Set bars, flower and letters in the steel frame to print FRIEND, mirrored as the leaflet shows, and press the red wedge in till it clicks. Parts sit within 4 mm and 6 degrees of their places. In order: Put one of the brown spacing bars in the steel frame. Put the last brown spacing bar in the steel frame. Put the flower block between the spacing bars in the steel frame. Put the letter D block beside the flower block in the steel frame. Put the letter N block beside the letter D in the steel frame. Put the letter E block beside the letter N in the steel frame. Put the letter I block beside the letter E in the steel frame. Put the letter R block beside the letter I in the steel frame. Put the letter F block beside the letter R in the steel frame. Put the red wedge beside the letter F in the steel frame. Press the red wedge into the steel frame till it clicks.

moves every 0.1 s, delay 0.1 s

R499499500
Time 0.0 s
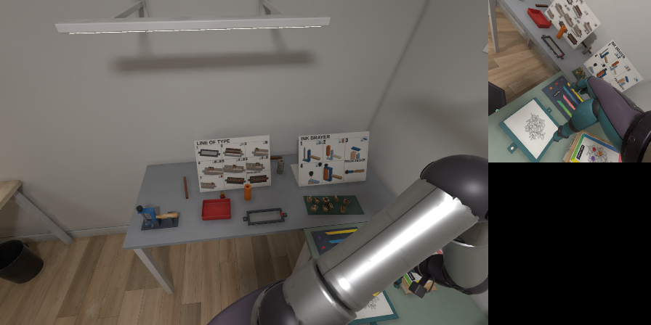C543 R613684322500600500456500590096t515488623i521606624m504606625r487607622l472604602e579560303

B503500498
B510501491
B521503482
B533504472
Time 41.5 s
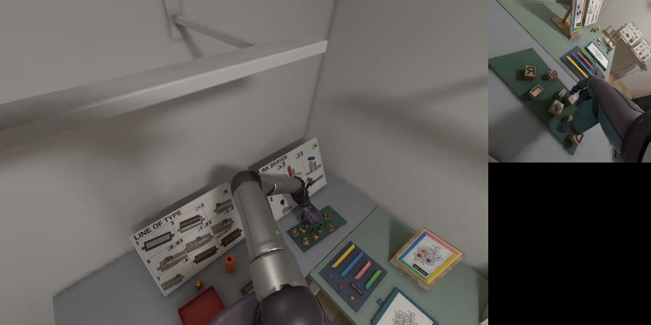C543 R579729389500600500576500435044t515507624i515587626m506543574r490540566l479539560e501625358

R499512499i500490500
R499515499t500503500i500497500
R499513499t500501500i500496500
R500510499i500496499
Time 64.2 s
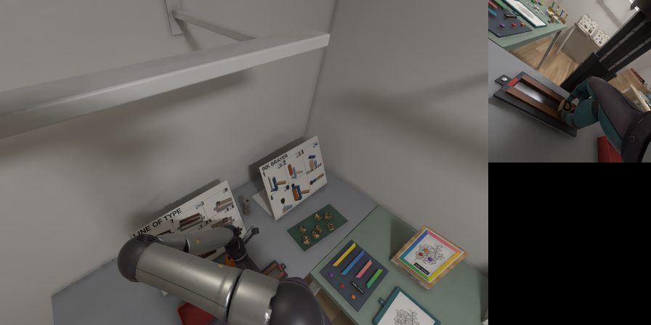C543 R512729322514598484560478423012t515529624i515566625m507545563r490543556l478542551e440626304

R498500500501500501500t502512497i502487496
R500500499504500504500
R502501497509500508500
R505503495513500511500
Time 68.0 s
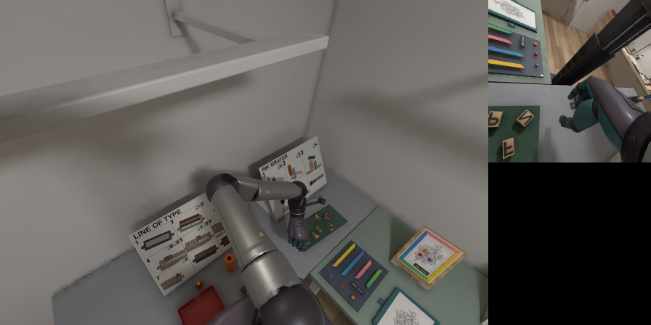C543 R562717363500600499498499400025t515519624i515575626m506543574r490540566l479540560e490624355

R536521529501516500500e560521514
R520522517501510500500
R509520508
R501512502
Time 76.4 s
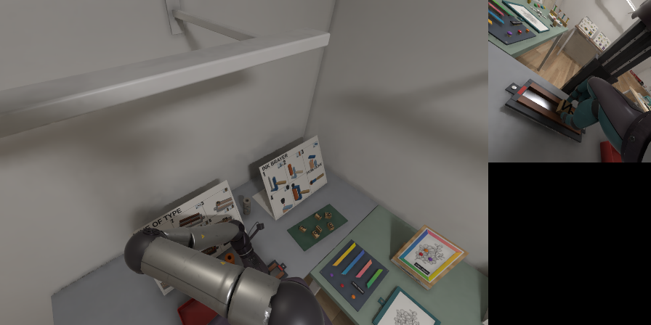C543 R518727325514597482560477424013t515526624i515564625m506545563r490543556l478542551e442626309

R497503498
hold
R498500499500500501500
R501500498504500504500
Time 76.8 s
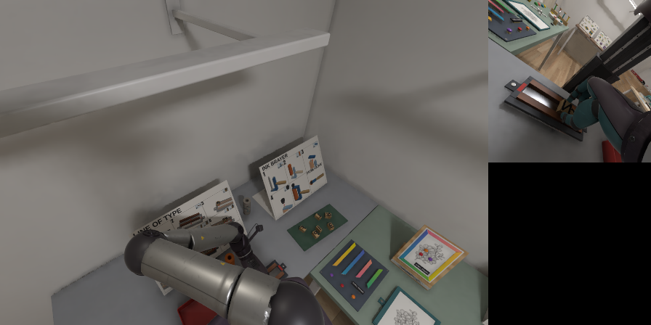C543 R517729325514598483561478423013t515526624i515564625m506545563r490543556l478542551e441627308

R502501497509500508500
R504504495513500511500
R505506494515500511500e501481505
R505505496511500508500e501488504
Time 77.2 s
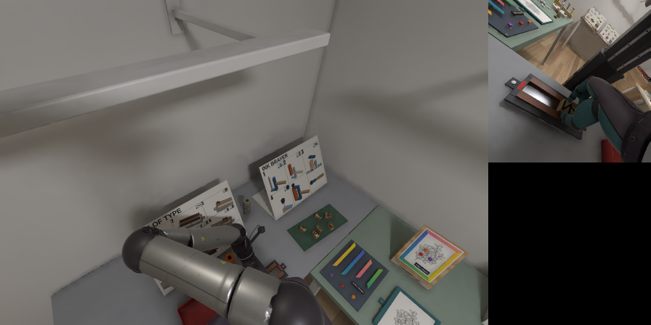C543 R517730325507599491562489422013t515526624i515564625m506545563r490543556l478542551e441623309

R503503497t501511497i502490497
Rt500504499i500497499
Rt500499500i500501500
Rt500497500i500503500
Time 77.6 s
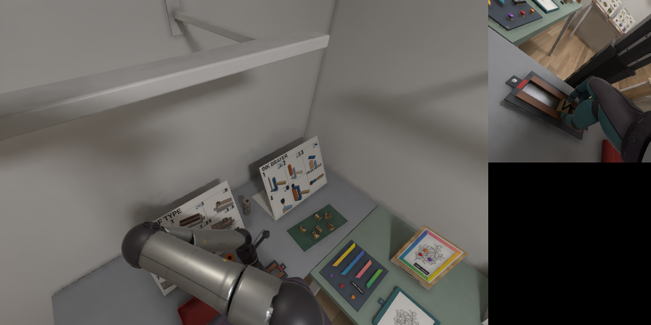C543 R517732324500600501562500422014t515526624i515564625m506545563r490543556l478542551e442621310

Rt500495500i500505500
Rt500494500i500509500m500499505r500500503l500499502
Rt500496500i499510500m500499506r500499504l501498505
Rt501500500i499509500m500500506r500498507l500499504
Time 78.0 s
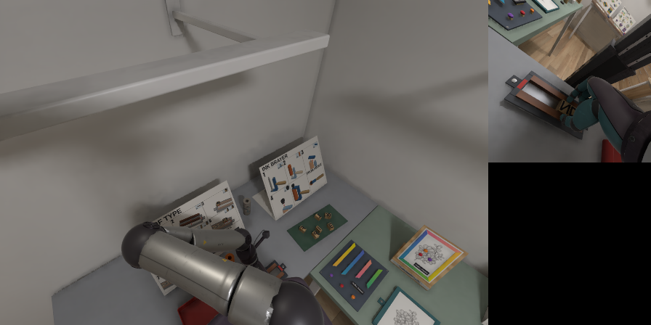C543 R517732324500600500562500422020t515521624i515567625m506545563r490543556l478541552e442621310

Ri500506500m500500506r500499504
R501498500t500502500i500501500m500500506r500501503l500500502
R501496500i501497500r500500502
Ri500496500
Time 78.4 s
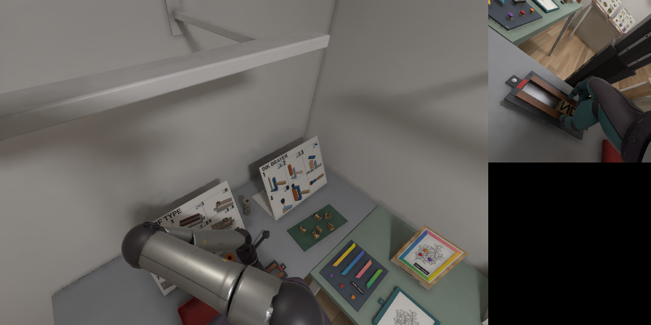C543 R517732324500600500562500422024t515521624i515576625m506544573r490542563l478540556e442621310

Rr500500502l500500502
Rr500500502
hold
Rr500499501
R501498500l501499501
R501491499
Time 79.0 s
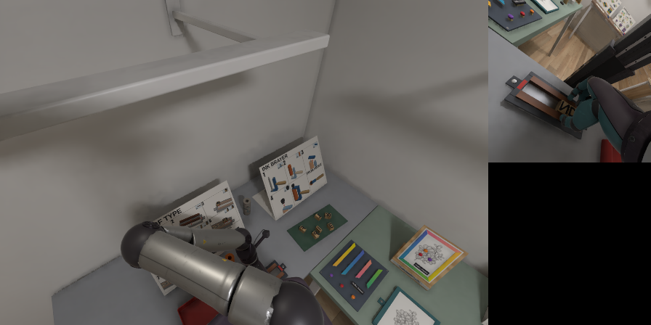C543 R517731324500600500562500422022t515521624i515573625m506544574r490541566l478540559e442620310

R502483500
R505476501500497501500
R508473504499492501500t500497500i500502500
R514474509498486502500e499486496
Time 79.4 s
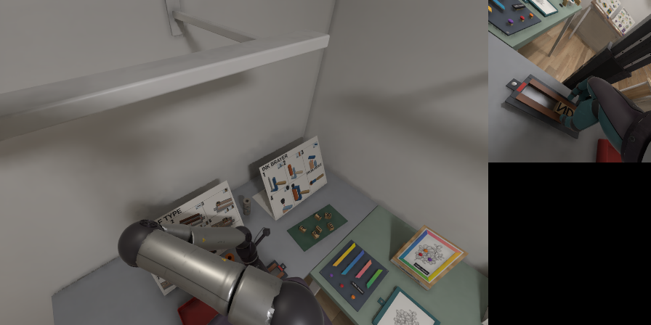C543 R517727324500600501563501422022t515521624i515573625m506544574r490540566l479539559e441617309

R519478514497480502500
R528482519496473503500
R534484524496467503500
R542487530495462503500
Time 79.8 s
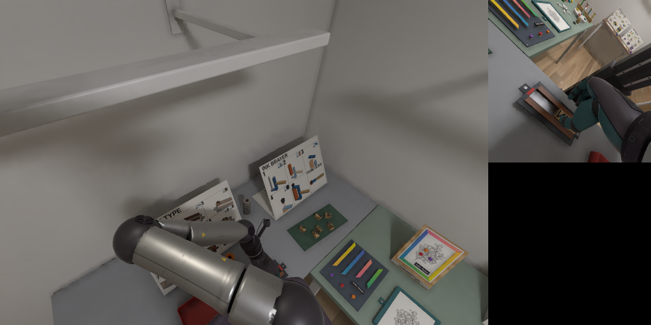C543 R523718328497600497578500437026t515518624i515575625m506544574r490540566l479539559e441611309

R546491534494458503500e517496531
R550493537492456502500e524494540
R552495539492456501500e534486549
R553498540493456499500
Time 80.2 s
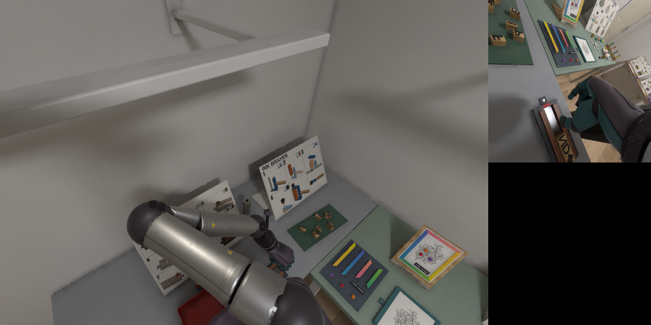C543 R537715339496599488598501479026t515518624i515575625m506544574r490540566l479539559e447610319

R553500540493456499500
R554501541493455498500
R554500541493455497500
R555499542495455496500e613457546
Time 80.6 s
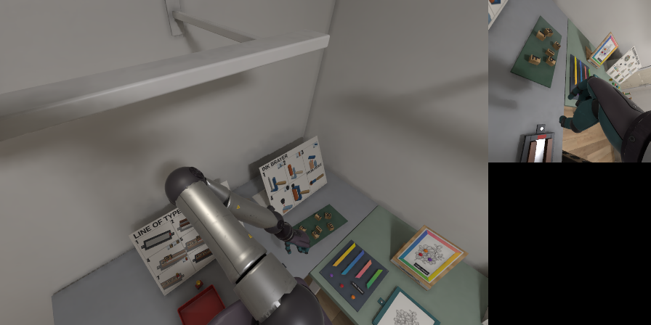C543 R557715353507597477593502537026t515518624i515575625m506544574r490540566l479539559e478594346

R554499541496455495500e608470531
R552500540497455495500
R551501539497455494500
R550503538498455494500
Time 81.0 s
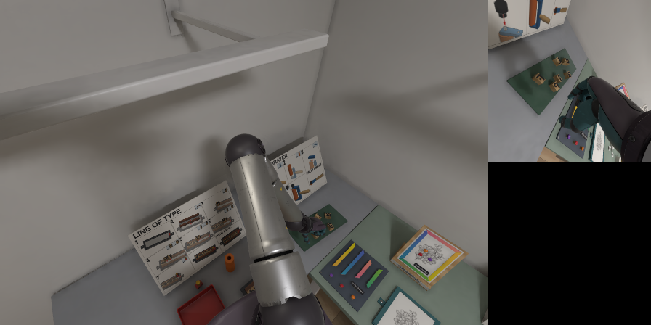C543 R576714367525595479562501578026t515518624i515575625m506544574r490540566l479539559e511586354

R549504537498455493500
R545507533499456493500
R541509530500459494500
R534512524501463495500
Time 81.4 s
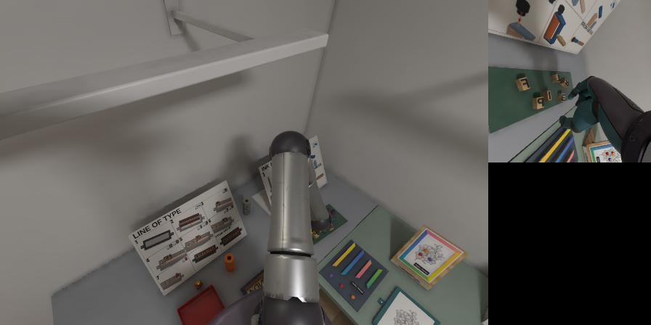C543 R591715379539592491521501598026t515518624i515575625m506544574r490540566l479539559e531587355

R529513520501469496500
R521516513501475496500
R515518509501482497500
R509518504501489498500
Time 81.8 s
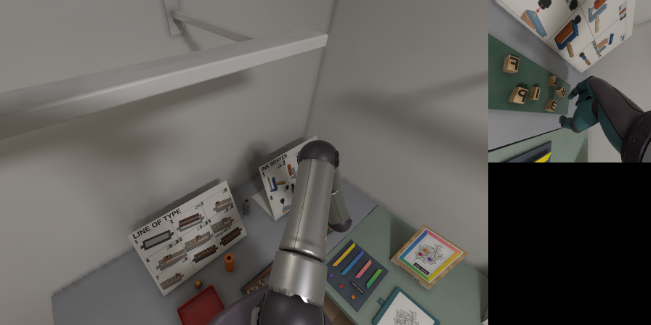C543 R602720387545589507482501598026t515518624i515575625m506544574r490540566l479539559e548593353

R504516502501494500500
R501511500
hold
hold
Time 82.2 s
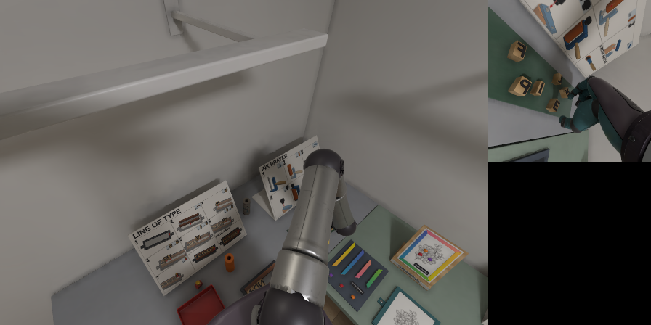C543 R604725389545589512472501596026t515518624i515575625m506544574r490540566l479539559e552600353

hold
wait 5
R499498498
R498498498
hold
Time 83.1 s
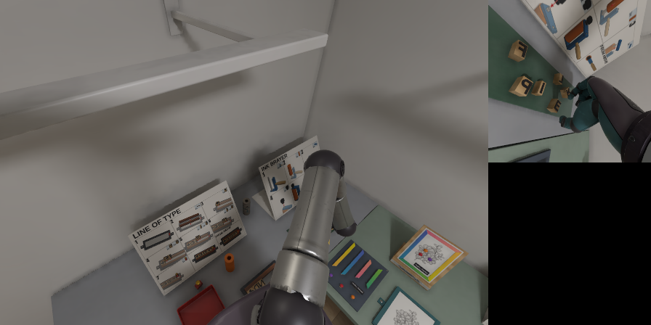C543 R604726389545589513472500596026t515518624i515575625m506544574r490540566l479539559e552600353

hold
hold
R499506499
R498513498
R498518498
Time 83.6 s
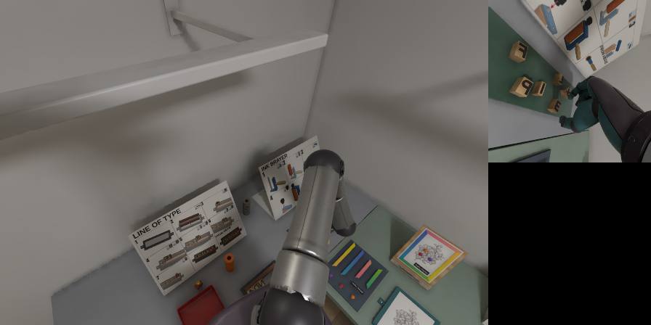C543 R604726389545589513472500596026t515518624i515575625m506544574r490540566l479539559e552600353

R499516498
R499512499
R500507499
hold
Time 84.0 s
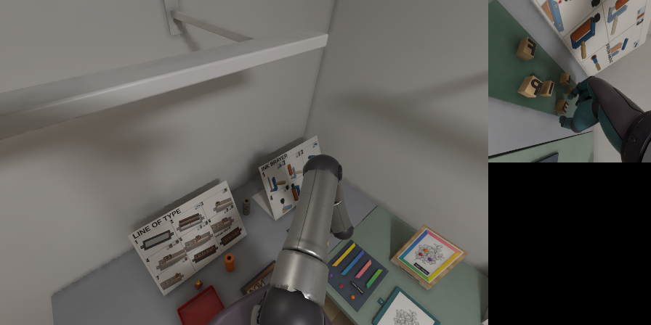C543 R603732389545589513472500596026t515518624i515575625m506544574r490540566l479539559e553606354

hold
hold
Rt500505500i500496500
R500500499
Rt500505500
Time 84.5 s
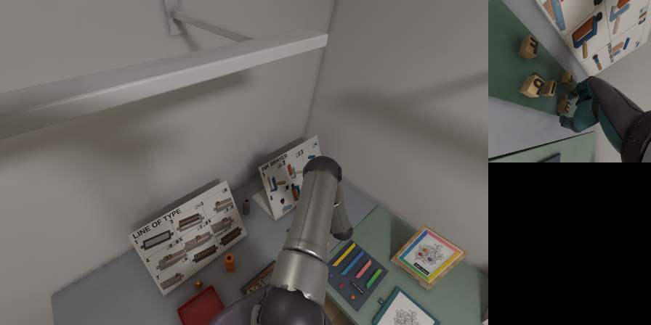C543 R603733389545589513472500596023t515520624i515573625m506544574r490540566l479539559e553607354

Rt500504500i500496500
Rt500503500i500496500
Rt500503500
Rt500503500i500496500
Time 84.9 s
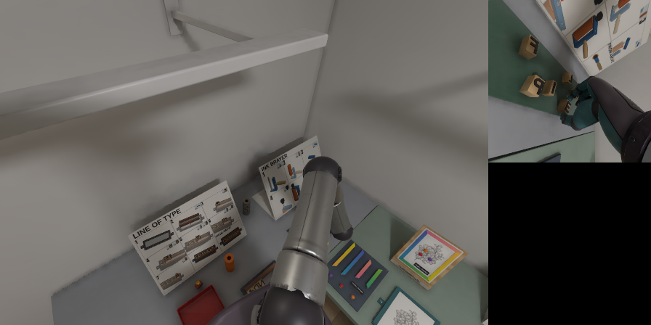C543 R603733389545589513472500596016t515525624i515568625m507544574r490540566l479539559e553607354

Rt500504500i500496500
Rt500501500
Rt500504499
Rt501509498i501491498m500500497r500500497l500500498
Rt501514496i502487496l501500497
R499497499m500500497
